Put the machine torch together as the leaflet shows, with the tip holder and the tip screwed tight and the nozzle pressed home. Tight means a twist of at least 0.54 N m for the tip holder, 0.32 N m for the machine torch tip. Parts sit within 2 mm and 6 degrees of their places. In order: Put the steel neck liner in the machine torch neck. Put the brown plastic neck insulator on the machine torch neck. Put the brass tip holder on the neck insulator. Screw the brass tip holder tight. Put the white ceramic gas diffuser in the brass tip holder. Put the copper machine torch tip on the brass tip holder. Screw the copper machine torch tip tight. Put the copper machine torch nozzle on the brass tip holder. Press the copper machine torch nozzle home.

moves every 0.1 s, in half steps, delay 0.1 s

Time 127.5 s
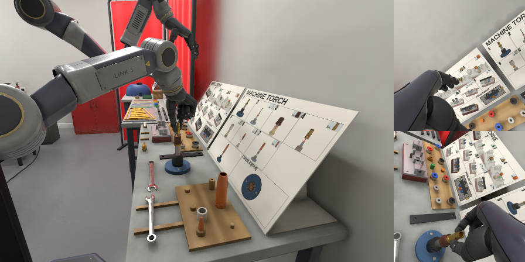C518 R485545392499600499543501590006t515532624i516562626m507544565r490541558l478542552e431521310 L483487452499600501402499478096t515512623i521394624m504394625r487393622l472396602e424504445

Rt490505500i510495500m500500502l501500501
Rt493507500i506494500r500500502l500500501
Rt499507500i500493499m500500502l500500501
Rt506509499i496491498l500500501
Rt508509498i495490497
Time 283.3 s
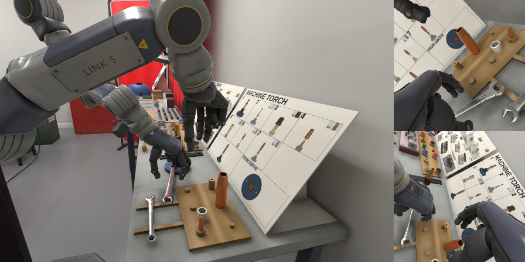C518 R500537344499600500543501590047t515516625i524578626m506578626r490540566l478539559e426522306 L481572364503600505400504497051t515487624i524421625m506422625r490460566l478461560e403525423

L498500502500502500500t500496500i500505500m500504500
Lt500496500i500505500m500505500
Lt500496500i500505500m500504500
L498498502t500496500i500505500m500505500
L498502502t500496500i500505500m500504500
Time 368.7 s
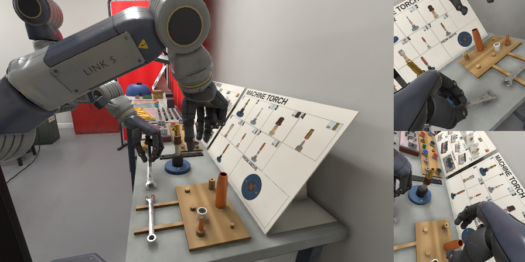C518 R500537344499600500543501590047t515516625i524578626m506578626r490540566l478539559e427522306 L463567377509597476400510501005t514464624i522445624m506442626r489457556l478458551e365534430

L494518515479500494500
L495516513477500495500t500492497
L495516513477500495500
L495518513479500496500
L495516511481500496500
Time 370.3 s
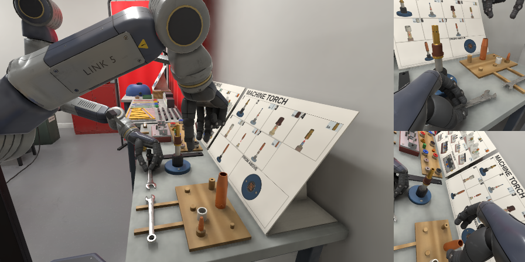C518 R500537344499600500543501590047t515516625i524578626m506578626r490540566l478539559e427522306 L462577382518575437402520495005t514464624i522445624m506442626r489457556l478458551e352533425

L498502500
hold
L498500500
hold
hold
Lt499494498m500507497
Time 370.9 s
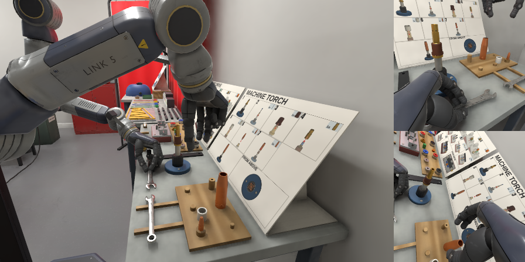C518 R500537344499600500543501590047t515516625i524578626m506578626r490540566l478539559e427522306 L462577382518575437402520495005t514464624i522445624m506442626r489457556l478458551e352533425

L498500502t500498500m500502499
Lt500501500i500499500m500499500
Lt500502500i500498500m500498500
Lt500503499i500496500m500496500
Lt500504500i500495501m500495500
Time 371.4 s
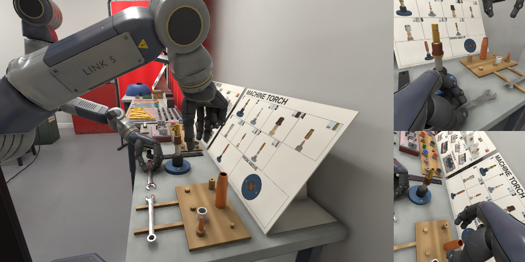C518 R500537344499600500543501590047t515516625i524578626m506578626r490540566l478539559e427522306 L462578382518575437402520495009t514466624i522444623m506440626r489457556l478458551e352533425

Lt500506500i501493501m500493500r500500503l501502503
Li501493501r500501504l500501503
Lt500505501r500502507l501502505
Lt500504501i500497501r500500504l500501503
Lt500504501i500498501r500499504
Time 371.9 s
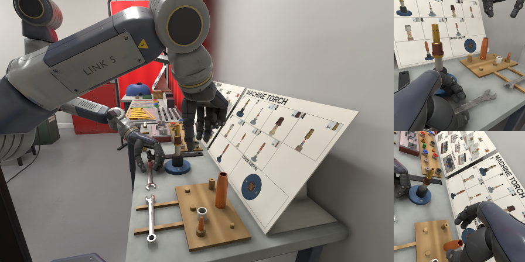C518 R500537344499600500543501590047t515516625i524578626m506578626r490540566l478539559e427522306 L462578383518575437402520495022t515471624i523435625m506433626r490459560l478460554e352533425

Lr500500502l500500502
L498498498r500500502
Lt499503500
Lr500501501l501500502
hold
Lt499501500r500501501
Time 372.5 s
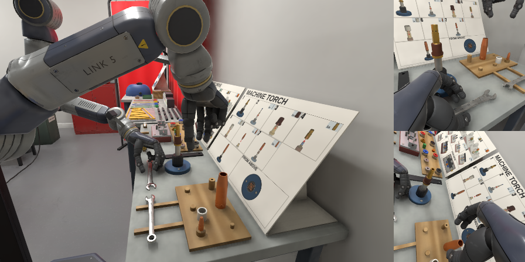C518 R500537344499600500543501590047t515516625i524578626m506578626r490540566l478539559e427522306 L462577382518575437402520495027t515475625i523433626m506433626r490459565l478460559e352533425

Lt499500500
hold
L498500502
Lt499499500
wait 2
L498496502t499499500
L498490504
L497480506
L495472507
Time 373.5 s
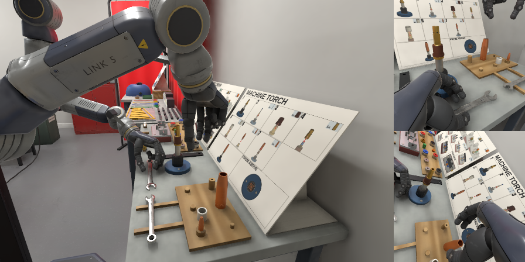C518 R500537344499600500543501590047t515516625i524578626m506578626r490540566l478539559e427522306 L462576383518575437402519495025t515473624i523433626m506433626r490460566l479460559e352533425

L493466509
L493462513
L495462523
L494462535
L493462545500502500500
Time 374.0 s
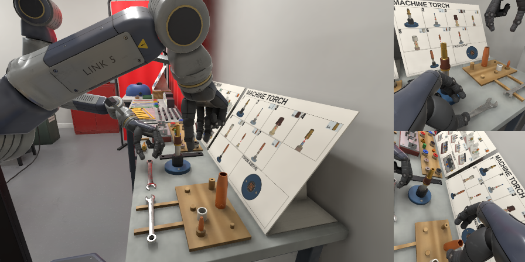C518 R500537344499600500543501590047t515516625i524578626m506578626r490540566l478539559e427522306 L461568386518575437402520495025t515473624i523433626m506433626r490460566l479460559e349532424

L494464551500506500500
L492466553500510500500
L494464553498512500500
L498466555498512500500
L502466554500512500500
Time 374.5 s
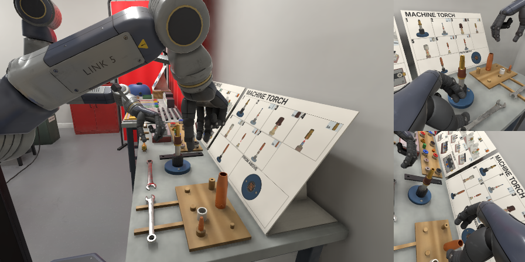C518 R500537344499600500543501590047t515516625i524578626m506578626r490540566l478539559e427522306 L459557401514575435402520502025t515473624i523433626m506433626r490460566l479460559e351532422

L510468553500512500500
L518470552500512500500
L522474550500510500500
L522478546500510500500
L519480540500508500500
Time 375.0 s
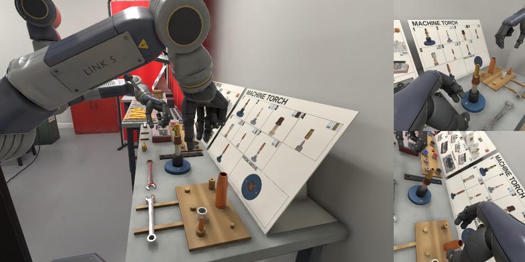C518 R500537344499600500543501590047t515516625i524578626m506578626r490540566l478539559e427522306 L463549415507575434403520512025t515473624i523433626m506433626r490460566l479460559e364534426

L516478534500508500500
L511482529500506500500
L509486523500506500500
L508490515
L505494511
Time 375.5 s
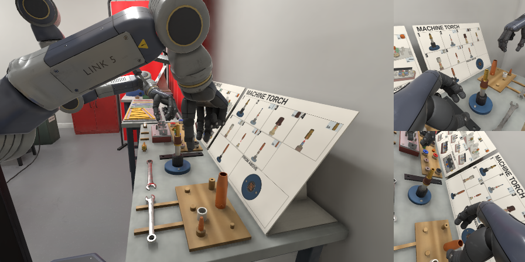C518 R500537344499600500543501590047t515516625i524578626m506578626r490540566l478539559e427522306 L467545424503575434404520519025t515473624i523433626m506433626r490460566l479460559e375533432

L501496506
hold
hold
R498500500500502500500
R498500498
R498500498500506500500
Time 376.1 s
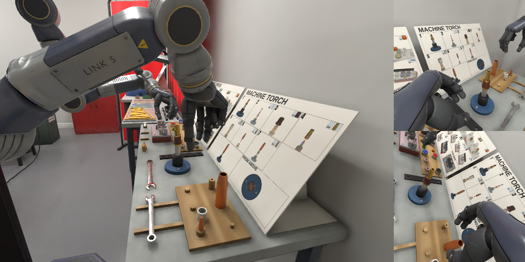C518 R500537344499600500544501590047t515516625i524578626m506578626r490540566l478539559e426522306 L468544425503575434404520519025t515473624i523433626m506433626r490460566l479460559e377533433

R498502496500510500500
R499504494500512500500
R499504492500514500500
R499504492500516498500
R501506492500518498500i500499500m500499500
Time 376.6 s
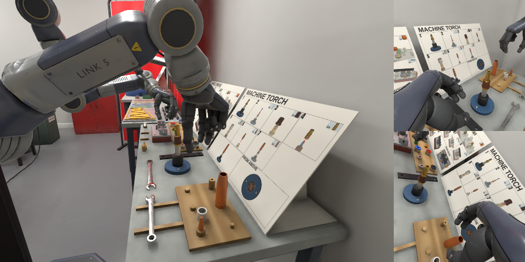C518 R500538342498600500552501586047t515516625i524578626m506578626r490540566l478539559e424523307 L468544425503575434404520519025t515473624i523433626m506433626r490460566l479460559e377533433

R501506492500520500500
R501506492500524500500
R499508492500526500500t500501500
R501510490500526500500
R501512488500528500500
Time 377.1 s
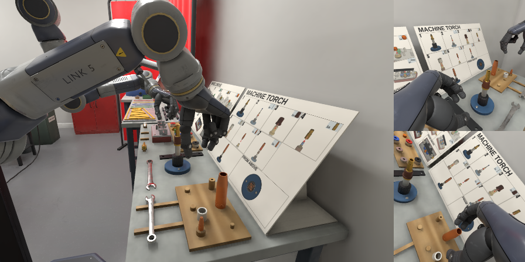C518 R501540340499600500568501573046t515516625i524577626m506577626r490540566l478539559e420526308 L468544425503575434404520519025t515473624i523433626m506433626r490460566l479460559e377533433

R501512488500530500500
R501512488498530500500
R503512488498532498500
R503514490500534498500
R503516490500534500500
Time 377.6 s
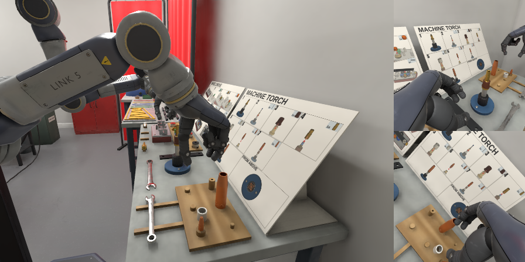C518 R502544337499600500586501551045t515517625i524577626m506577626r490540566l478539559e414529311 L468544425503575434404520519025t515473624i523433626m506433626r490460566l479460559e377533433

R503516490500534500500
R501516492500536500500
R501516492500536500500
R499518494500536500500
R500520496498536500500
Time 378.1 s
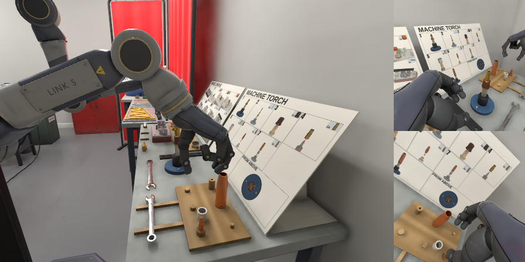C518 R504548334499600501598501519045t515517625i524577626m506577626r490540566l478539559e410531315 L468544425503575434404520519025t515473624i523433626m506433626r490460566l479460559e377533433

R500520498498536498500t500501500i500499500m500499500
R500520498500536498500
R500520498500536500500
R500518498500530500500
R500518500500524500500
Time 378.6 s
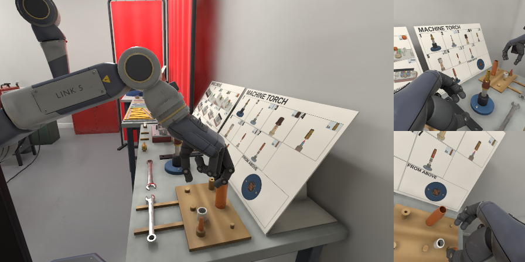C518 R504554333499600501599501484044t515517625i524576626m506576626r490540566l478539559e407532318 L468544425503575434404520519025t515473624i523433626m506433626r490460566l479460559e377533433

R500520498500514500500
R500518498
R498518498
R498516498
R498514500
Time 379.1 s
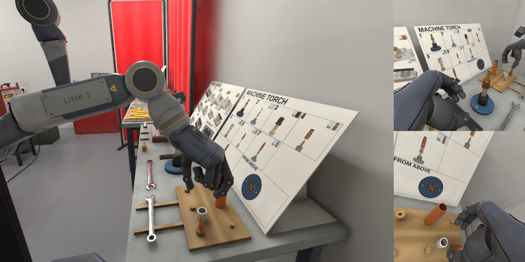C518 R505560333499600501596501473044t515517625i524576626m506576626r490540566l478539559e406532319 L468544425503575434404520519025t515473624i523433626m506433626r490460566l479460559e377533433

R498514500
R498514500
R498514500
R496512500
R496510500
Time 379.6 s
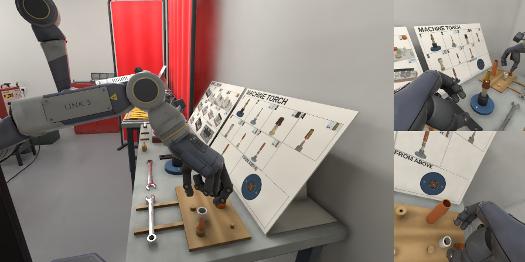C518 R505564333499600501596501473044t515517625i524576626m506576626r490540566l478539559e405532319 L468544425503575434404520519025t515473624i523433626m506433626r490460566l479460559e377533433

R498508500
R498508500t500501500i500499500m500499500
R498506500
R498504498
hold
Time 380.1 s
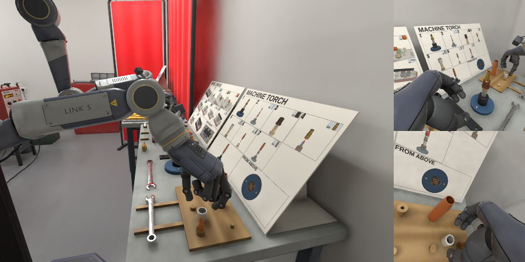C518 R505567333499600501596501473043t515518625i524575626m506575626r490540566l478539559e404532319 L468544425503575434404520519025t515473624i523433626m506433626r490460566l479460559e377533433

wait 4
R500500498
hold
hold
R498498500
hold
Rt500501500i500499500m500499500
R498500500
R498504500t500502500i500498500
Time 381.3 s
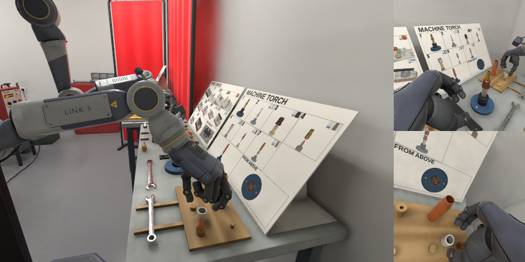C518 R505567333499600501596501473042t515518625i524575626m506575626r490540566l478539559e404532319 L468544425503575434404520519025t515473624i523433626m506433626r490460566l479460559e377533433

R498508500i500499500
R496510500t500502500i500498500m500499500
R496514500i500499500
R498516500t500502500i500499500
R498516500t500501500m500499500
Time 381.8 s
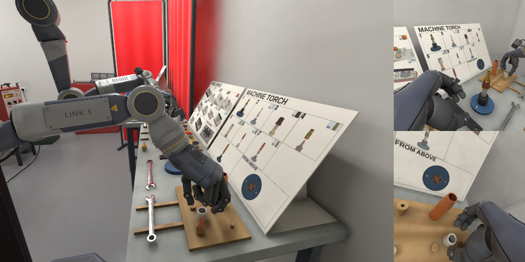C518 R505570333499600501596501473038t515520625i524572626m506574626r490540566l478539559e403533319 L468544425503575434404520519025t515473624i523433626m506433626r490460566l479460559e377533433

R496516498i500499500m500498500
R496514500
R498512500t500502500i500498500
R498508500t500501500i500499500
R498504500
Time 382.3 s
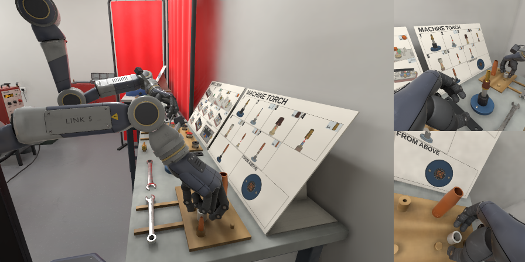C518 R504574333499600501596501473035t515522625i524571626m506572626r490540566l478539559e403533320 L468544425503575434404520519025t515473624i523433626m506433626r490460566l479460559e377533433

hold
hold
hold
Rt500506500i500494500m500495500
hold
Rt500506500i500494500m500494500
